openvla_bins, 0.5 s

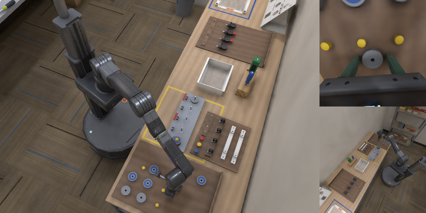R 66 437 1350, 0 50 86, 40 -79 46, 67. Base. Camera 2189, 0 -50 -86

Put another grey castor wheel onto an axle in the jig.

128 128 128 128 128 128 83 128 128 128
